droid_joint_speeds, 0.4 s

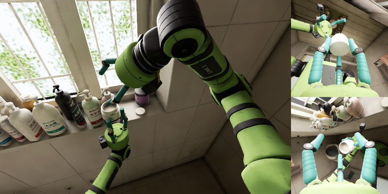R joints 84 30 -43 127 -102 99 74, 431 -22 342, 51 49 -71, 35 -87 -35, 86. L joints 19 -4 -40 72 9 90 10, 409 0 254, 0 0 100, 75 66 0, 52. Torso joints 830. Camera 130 -24 550, 73 -22 -65, -29 -96 0

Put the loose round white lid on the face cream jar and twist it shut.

[-0.25, 0.21, -0.04, -0.39, -0.24, -0.27, -0.50, 0.16, 0.22, 0.22, -0.45, 0.02, 0.42, 0.09, 1.54, 0.65, 0.000]
